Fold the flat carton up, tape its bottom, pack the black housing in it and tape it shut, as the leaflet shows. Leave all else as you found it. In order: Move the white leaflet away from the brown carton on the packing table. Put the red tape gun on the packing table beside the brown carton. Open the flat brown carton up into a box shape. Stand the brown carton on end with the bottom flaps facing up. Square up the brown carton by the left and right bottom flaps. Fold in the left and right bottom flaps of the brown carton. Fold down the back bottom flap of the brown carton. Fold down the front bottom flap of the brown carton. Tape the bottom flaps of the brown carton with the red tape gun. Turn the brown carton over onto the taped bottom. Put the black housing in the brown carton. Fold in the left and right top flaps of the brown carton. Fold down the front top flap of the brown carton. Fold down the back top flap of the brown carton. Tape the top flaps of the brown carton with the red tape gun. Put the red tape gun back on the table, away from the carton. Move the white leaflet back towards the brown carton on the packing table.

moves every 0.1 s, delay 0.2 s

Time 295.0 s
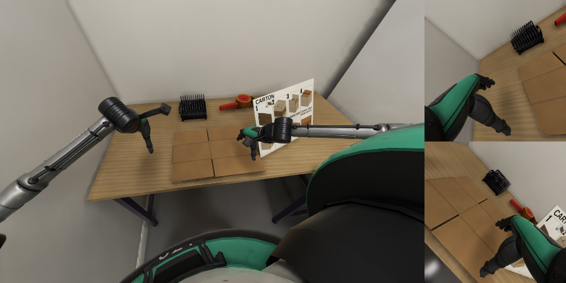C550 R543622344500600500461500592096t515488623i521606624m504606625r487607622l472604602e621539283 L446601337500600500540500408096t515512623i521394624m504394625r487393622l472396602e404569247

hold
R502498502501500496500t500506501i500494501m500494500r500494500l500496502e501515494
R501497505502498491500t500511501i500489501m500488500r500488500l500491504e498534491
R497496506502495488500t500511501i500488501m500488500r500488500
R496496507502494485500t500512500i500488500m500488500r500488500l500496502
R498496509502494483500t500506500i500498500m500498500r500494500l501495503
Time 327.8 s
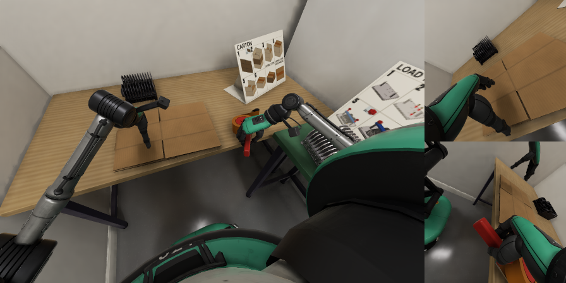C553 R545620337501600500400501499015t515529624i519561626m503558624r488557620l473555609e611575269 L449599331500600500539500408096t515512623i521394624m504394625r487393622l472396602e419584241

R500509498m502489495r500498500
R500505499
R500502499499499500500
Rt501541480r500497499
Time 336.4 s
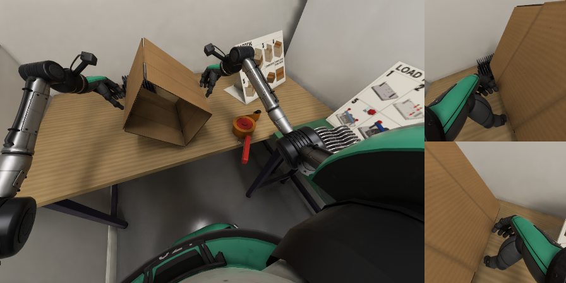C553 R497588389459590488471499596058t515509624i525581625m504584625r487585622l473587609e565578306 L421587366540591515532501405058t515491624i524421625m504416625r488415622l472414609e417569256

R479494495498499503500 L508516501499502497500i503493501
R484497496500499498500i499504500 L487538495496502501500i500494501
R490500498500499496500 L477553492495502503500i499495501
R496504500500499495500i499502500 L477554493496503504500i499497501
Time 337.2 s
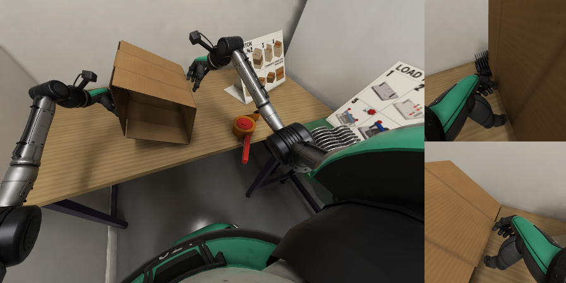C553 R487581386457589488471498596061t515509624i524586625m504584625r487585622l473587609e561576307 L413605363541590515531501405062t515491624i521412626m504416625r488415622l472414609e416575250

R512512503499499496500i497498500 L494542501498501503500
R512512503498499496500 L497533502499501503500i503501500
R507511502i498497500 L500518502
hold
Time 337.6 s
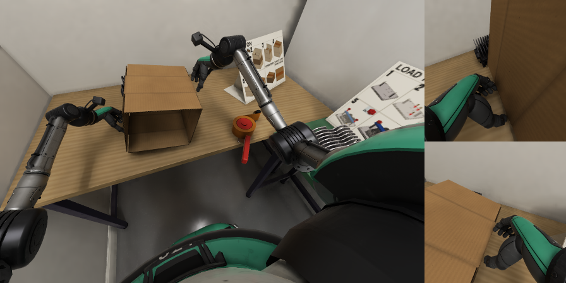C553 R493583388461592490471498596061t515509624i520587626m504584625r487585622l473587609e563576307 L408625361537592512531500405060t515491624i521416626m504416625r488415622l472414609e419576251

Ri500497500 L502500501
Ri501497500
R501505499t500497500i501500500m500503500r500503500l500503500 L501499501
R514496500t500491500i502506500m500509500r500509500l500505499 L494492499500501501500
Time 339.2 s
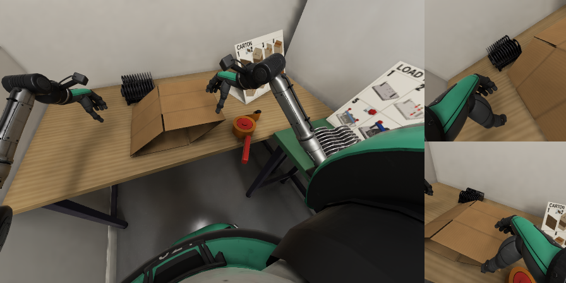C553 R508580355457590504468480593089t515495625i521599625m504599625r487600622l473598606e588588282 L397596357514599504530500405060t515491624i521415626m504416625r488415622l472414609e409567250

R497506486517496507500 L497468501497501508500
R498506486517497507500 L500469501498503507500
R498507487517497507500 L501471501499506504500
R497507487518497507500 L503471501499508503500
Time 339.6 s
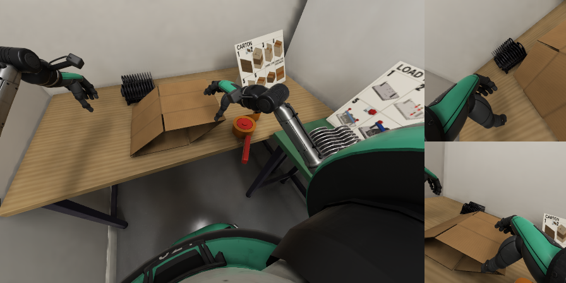C553 R507582350448582523466455583089t515495625i521599625m504599625r487600622l473598606e593592264 L395583357503600501528500404060t515491624i521415626m504416625r488415622l472414609e408561253

R497507487518497506500 L504471500499509502500
R497508487517497507500 L505472501500510501500
R497508487517496507500 L505474502500511500500
R497508488517496507500 L506474502500511500500
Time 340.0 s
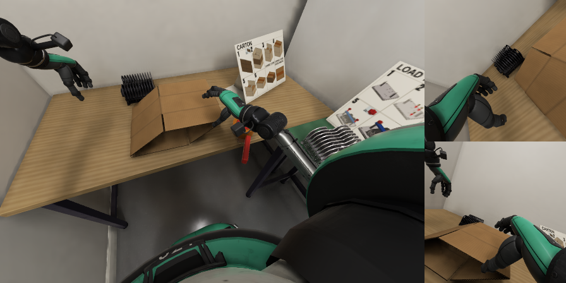C553 R506584346439568540469432567089t515495625i521599625m504599625r487600622l473598606e596592250 L397572357500600500516500401060t515491624i521415626m504416625r488415622l472414609e407555256

R497508488517497507500 L506474502500511500500
R496508488517497507500 L506474501500511500500
R496508488518497507500 L506473501500511500500
R496508488518496507500 L506473501500511500500
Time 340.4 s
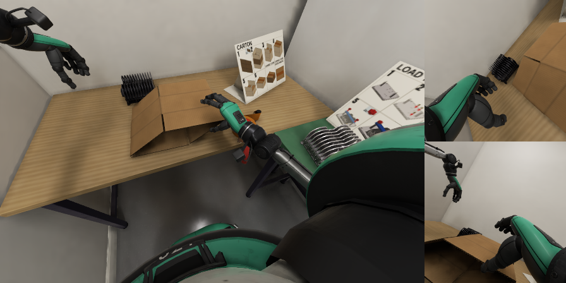C553 R504587341431550552473415546089t515495625i521599625m504599625r487600622l473598606e603587246 L399561358500600500500500400060t515491624i521415626m504416625r488415622l472414609e408549259

R497509489517496507500 L506473501500511500500
R498508489517497507500 L505474501500511500500
R497508489516497506500 L505476502500510500500
R497504493510497504500 L504485501500506500500
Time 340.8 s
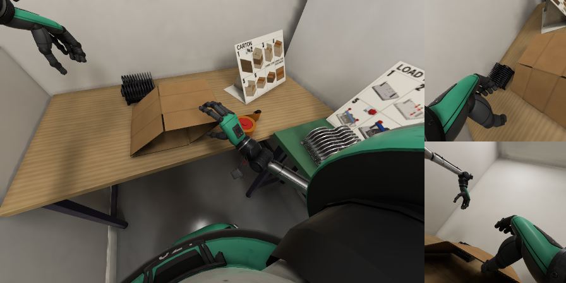C553 R503590336425529559481404522089t515495625i521599625m504599625r487600622l473598606e606585249 L401550358499600500484500401060t515491624i521415626m504416625r488415622l472414609e410540263

R499501497 L501494500500502500500
R500499500501500500500
R500500500
hold
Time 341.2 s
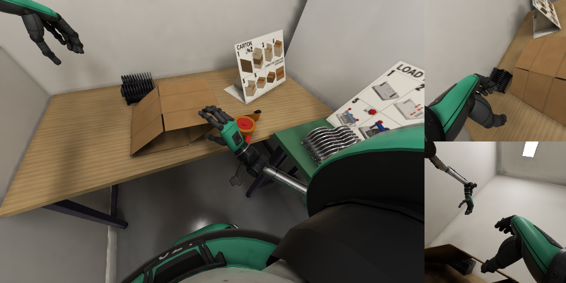C553 R502590334422520560484402513089t515495625i521599625m504599625r487600622l473598606e605585251 L402546359499600500478500402060t515491624i521415626m504416625r488415622l472414609e411536264

R497501500t500502500i500497500m500497500r500497500l499497501
R480509501498503498500t500504500i500495500m500495500r500495500l499496502
R462517503496506496500t500504500m500495500r500495500
R456518506497506496500t500504500i500496500m500496500r500496500
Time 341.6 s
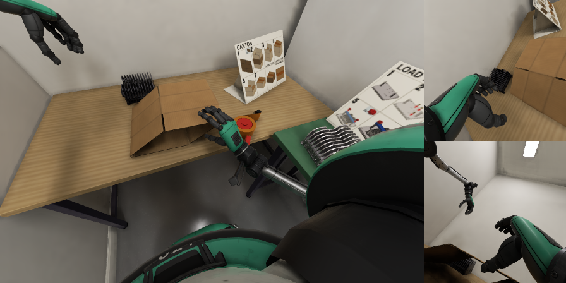C553 R499592335424522561483402514084t515497625i521596626m504596625r487597622l473594608e602588251 L402546359499600500478500402060t515491624i521415626m504416625r488415622l472414609e411537264

R461516509498505497500t500501500i501500500m500499500
R471513515t500509500i500495500m500497500
R479510520t500501500i500498500m500499500r500499500
R484509522t500506500i500497500m500497500
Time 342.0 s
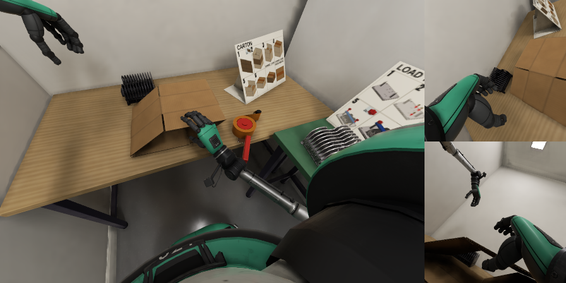C553 R483599339429527565480404518076t515502625i521593626m504592625r487593622l472594607e586598251 L402546359499600500478500402060t515491624i521415626m504416625r488415622l472414609e411537264

R486510520t500498500i500501500m500501500
R491506513m500501500
hold
hold
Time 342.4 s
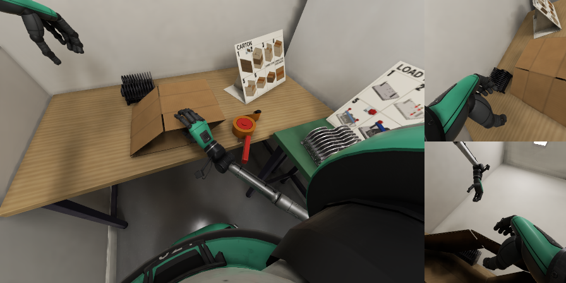C554 R477603347429527565480404518073t515503625i521591626m504592625r487592622l472594607e579600258 L402546359499600500478500402060t515491624i521415626m504416625r488415622l472414609e411537264

hold
hold
hold
R500500500t500503500i500496500m500495500r500495500l501495502
hold
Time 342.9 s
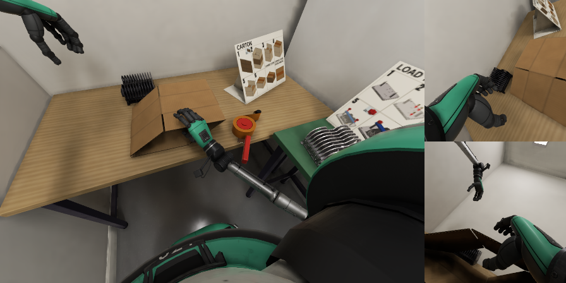C553 R477603347429527565480404518074t515503625i521591626m504592625r487592622l472594608e579600258 L402546359499600500478500402060t515491624i521415626m504416625r488415622l472414609e411537264

Ri500496500m500495500r500495500l500495501
Rt500502500i500496500m500495500r500495500l500496500
Rt500502500i500496500m500495500r500495500l500496500
Rt500502500i500496500m500495500r500495500l500495500
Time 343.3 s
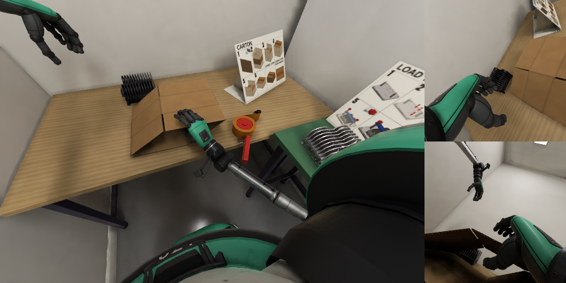C553 R477603347429527565480404518065t515506625i521586626m504586625r488586622l473587609e579600258 L402546359499600500478500402060t515491624i521415626m504416625r488415622l472414609e411537264

Rt500503500i500495500m500495500r500495500l500495500
Ri500495500m500495500r500495500l500495500
Rt500503500i500495500m500495500r500495500l499496500
Rt500503500i500495500m500495500r500495500l499495500
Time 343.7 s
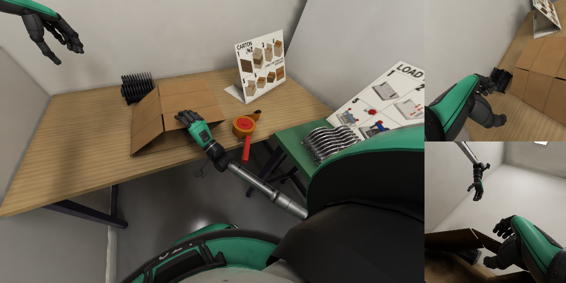C553 R477603347429527565480404518056t515508625i521580626m504579625r488579622l473581609e579600258 L402546359499600500478500402060t515491624i521415626m504416625r488415622l472414609e411537264

Rt500504500i500495500m500495500r500495500l500495500
Rt500504500i500495500m500495500r500495500l500495500
Rt500504500i500494500m500495500r500495500l500495500
Rt500505500i500494500m500495500r500495500l500495500
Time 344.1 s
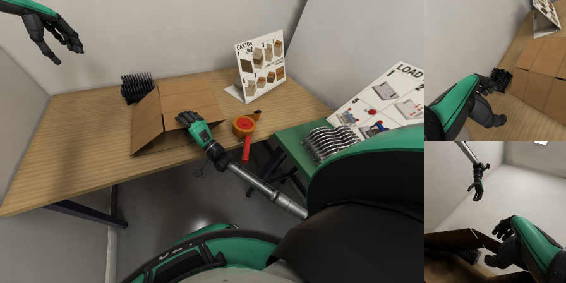C553 R477603347429527565480404518045t515513625i521574626m504572625r488573622l473574609e579600258 L402546359499600500478500402060t515491624i521415626m504416625r488415622l472414609e411537264

Rt500506500i500494500m500495500r500495500l500495500
Rt500506500i500494500m500495500r500495500l500495500
Rt500506500i500494500m500495500r500495500l500495500
Rt500507500i500494500m500495500r500495500l500495500
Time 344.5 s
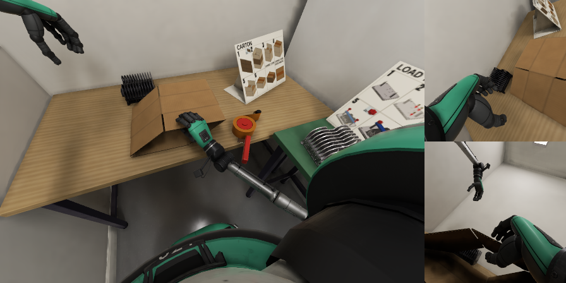C553 R477603347429527565480404518030t515520625i521565626m504565625r488566622l472567609e579600258 L402546359499600500478500402060t515491624i521415626m504416625r488415622l472414609e411537264

Rt500507500i500494500m500495500r500495500l500495500
Rt500507500i500494500m500495500r500495500l500495500
Rt500507500i500494500m500495500r500495500l500495500
Rt500507500i500494500m500495500r500495500l500495500
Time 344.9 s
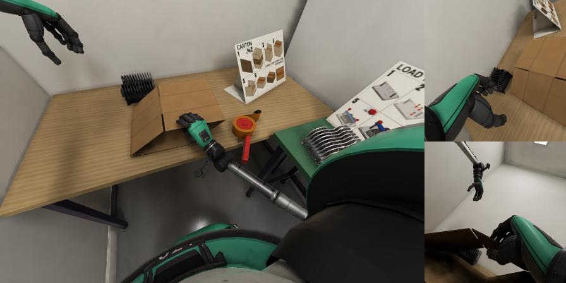C553 R477603347429527565480404518017t515527625i521559626m504560625r488560622l472561609e579600258 L402546359499600500478500402060t515491624i521415626m504416625r488415622l472414609e411537264

Rt500507500i500493500m500495500r500495500l500495500
Rt500507499m500495500r500495500l500495500
Rt500507499m500496500r500496500
Rt500510497i500494498m500498499r500493500l500494500
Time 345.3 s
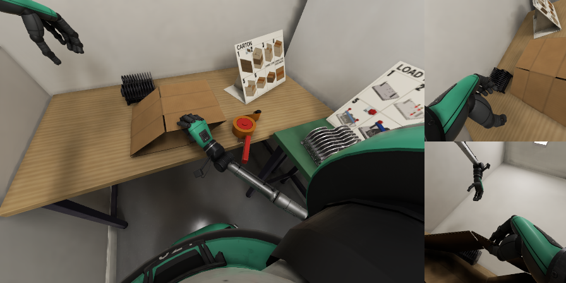C553 R477603347429527565480404518003t515535625i521552626m504553625r488554622l472555609e579600258 L402546359499600500478500402060t515491624i521415626m504416625r488415622l472414609e411537264

Rt503526489i499485493m501495496
Rt505540478i497476488m501490494r501494497
R500500500499500500500t506543474i495475486m501490494r502492496
hold
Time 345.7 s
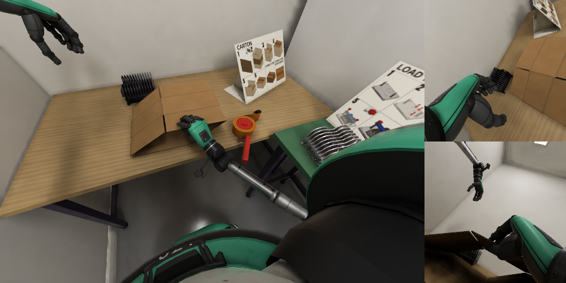C553 R477603347429527565480404518000t516537624i524550626m504551624r487550623l472549609e579600258 L402546359499600500478500402060t515491624i521415626m504416625r488415622l472414609e411537264

Ri496474486m500490495
hold
hold
R497478503494500498500
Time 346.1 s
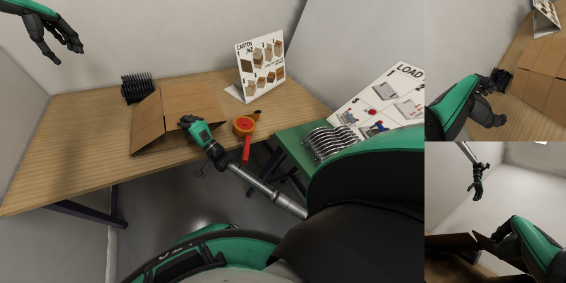C553 R477603347429527565480404518000t516538624i521551626m503551624r488550622l472549609e579600258 L402546359499600500478500402060t515491624i521415626m504416625r488415622l472414609e411537264

R494456507488499496500
R494444509484498495500
R495444509484498495500
R495446510484499495500
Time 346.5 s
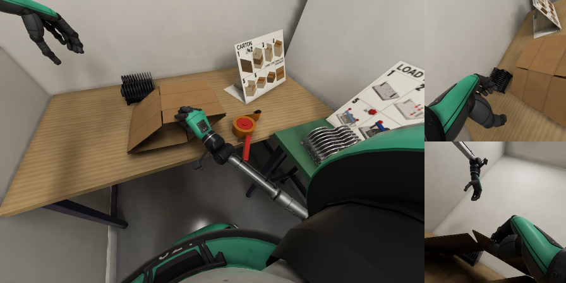C553 R475589349430539560475408531000t516538624i521551626m503550624r488549622l472549609e578600258 L402546359499600500478500402060t515491624i521415626m504416625r488415622l472414609e411536264

R494448511483499495500
R492452513483499494500e470498536
R490456515484499494500i497473485m502492496r501493496e480489553
R490460517484499494500e479483556
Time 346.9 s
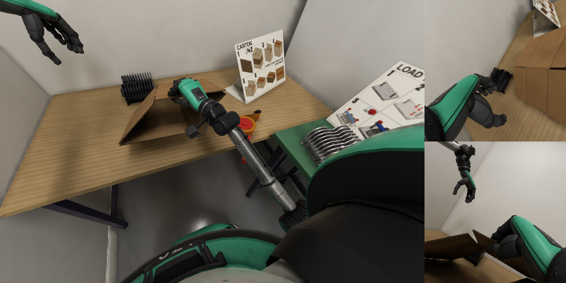C553 R472569353432557547468420550000t516538624i521551626m503550624r488548622l472549609e565601266 L402546359499600500478500402060t515491624i521415626m504416625r488415622l472414609e411537264

R489464517483499494500
R488467516483498494500e475473549
R488470515484498494500e485467550
R489474515484499494500e486464545
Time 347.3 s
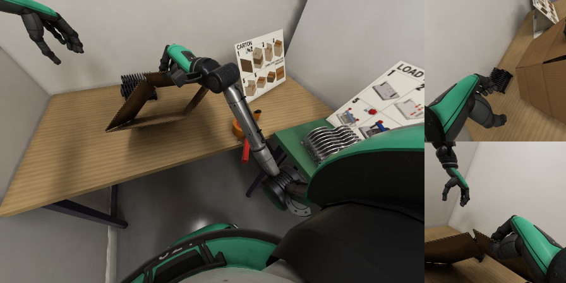C554 R468554360437571530460437567000t516539624i521551626m505550624r487547621l472549609e555593288 L402546359499600500478500402060t515491624i521415626m504416625r488415622l472414609e411536264

R490478516484499494500e482465538
R489483516484498494500e484464533
R489488516485498493500e489463530
R490493515485499493500e488465524
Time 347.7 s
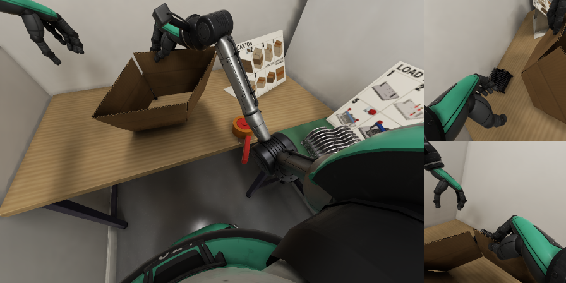C554 R462545366444582508453460579000t517539624i521552626m505550624r487547621l472549609e548578305 L402546359499600500478500402060t515491624i521415626m504416625r488415622l472414609e411537264

R490497514485499493500t504541475i497471484e484468518
R489502514485499494500e486469515
R488506513485499494500e491468514
R490511513485499493500e493469512
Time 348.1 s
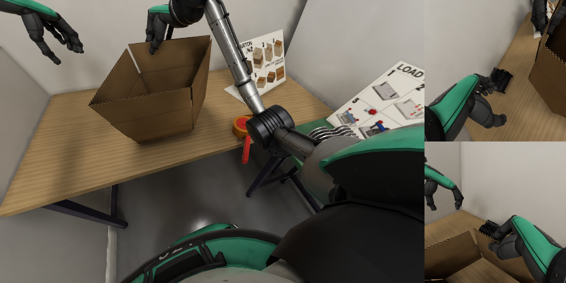C554 R459545371452587491449480584000t517539624i521552626m505550624r488547621l472549609e543564313 L402546359499600500478500402060t515491624i521415626m504416625r488415622l472414609e411536264

R492515512485499493500e492471510
R494518511486499494500e489476506
R495519509487499495500
R497517505492500497500
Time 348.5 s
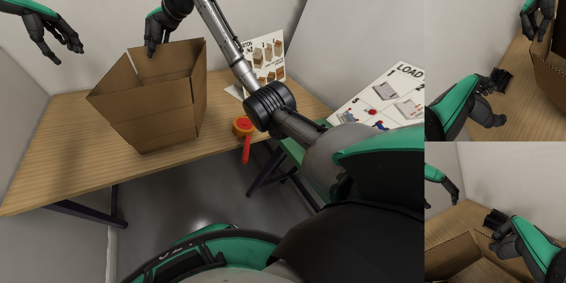C554 R455551375460587471447504585000t517539624i521552626m505550624r488547621l472549609e539552317 L402546359499600500478500402060t515491624i521415626m504416625r488415622l472414609e411537264

R499514501
R501508499
hold
R500503500500500499500t503541476m500493497
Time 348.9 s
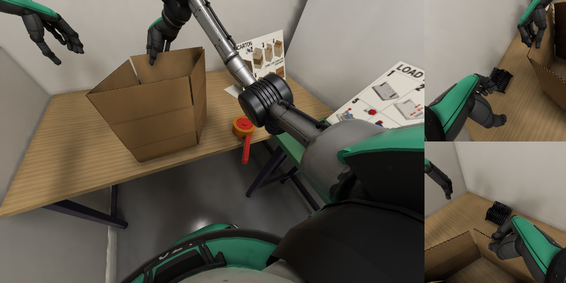C553 R454556377462586465447511584000t517539624i521551626m505550624r487547621l472549609e537551317 L402546359499600500478500402060t515491624i521415626m504416625r488415622l472414609e411537264

hold
hold
R500500500500500500500
hold
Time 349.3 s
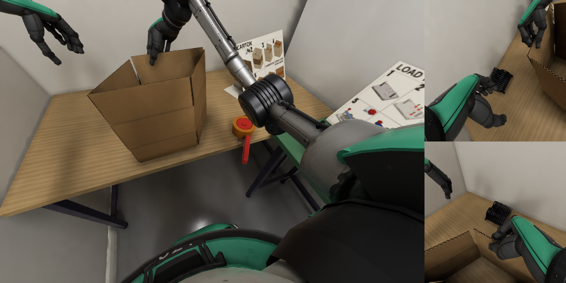C553 R455556377463586465447511584000t516539624i521551626m504550624r487547621l472549609e537551317 L402546359499600500478500402060t515491624i521415626m504416625r488415622l472414609e411537264

hold
hold
R500499500
hold
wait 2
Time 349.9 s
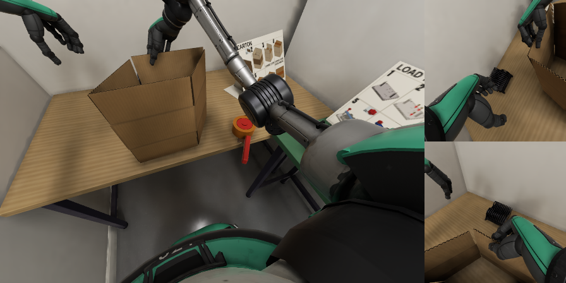C553 R455556377462586465447511584000t516539624i521551626m504550625r487547621l472549609e537551317 L402546359499600500478500402060t515491624i521415626m504416625r488415622l472414609e411537264

Rt502539477i497472485
R500500499t500520492i499486494m500497498r501498499
Rt501500500i499500500m500501500r500501500
Rt500499500i499501500l500501500
Rt500499499i499502500m500502500r500501499l500502500
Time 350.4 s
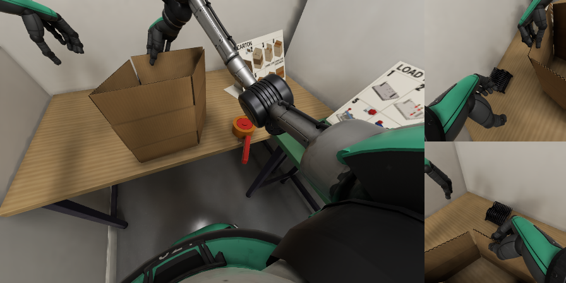C553 R455556377462586465447511584000t516537624i522552626m504551625r488549622l472549609e537551317 L402546359499600500478500402060t515491624i521415626m504416625r488415622l472414609e411537264

Rt500499499i500502500m500502500r500502500l500503500
Rt500498500i500504500m500503500r500503500l500504500
Rt499493500i500512500m500510500r500511500l499513500
Rt499488500i500516500m500515500r500516501l499515500
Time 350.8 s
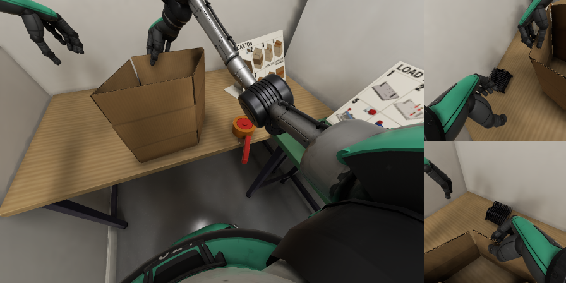C553 R455556377463586465447511584004t516534624i521554626m504553625r487551621l473552609e537551317 L402546359499600500478500402060t515491624i521415626m504416625r488415622l472414609e411537264

Rt499485500i500517499m500515500r500519500l500519500
Rt500484500i500515499m500517500r500518500l500518500
Rt500490500l500513500
Rt500496500i500505500m500507501r500508500l500508500
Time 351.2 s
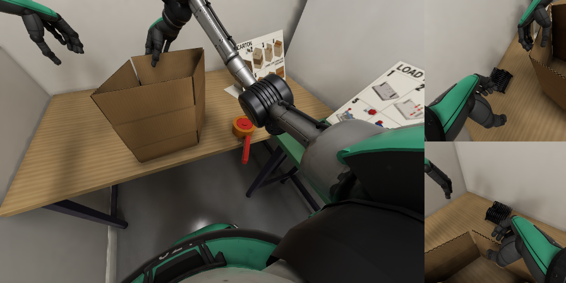C553 R455556377463586465447511584040t515518624i521574625m504572625r487572621l472574610e537551317 L402546359499600500478500402060t515491624i521415626m504416625r488415622l472414609e411537264

hold
hold
hold
hold
R501498499 L499497499
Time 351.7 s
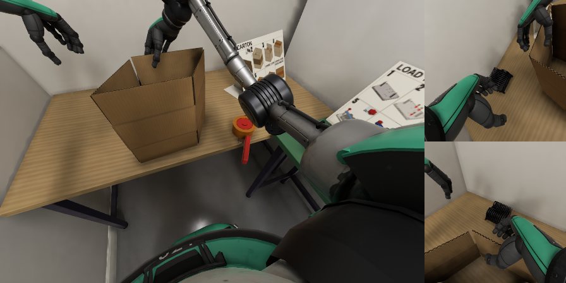C553 R455556377463586465447511584050t515514624i521579625m504579626r487580621l472582610e537551317 L402546359499600500478500402060t515491624i521415626m504416625r488415622l472414609e411537264

R501491499e497492496 L499489498e504491500
R501481499e494481494 L500479498e508481501
R500472498e492472493 L501472499e510472501
R501474498e493473494 L500474498500500500500e510472501
R500477499e494475494 L500477499e508474500
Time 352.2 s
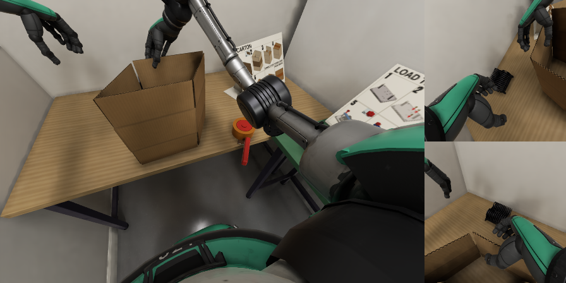C553 R454555378463586465447511584050t515514624i521579625m504579626r487580621l472582610e534550317 L401545360500600500478500402060t515491624i521415626m504416625r488415622l472414609e413536266

R500481501e495476494 L500481501e507475500
R500484501500500499500e496477494 L500484502e507476500
R500489501e496480494 L500488501e506481499
R500496500e497491496 L500496500e504491500
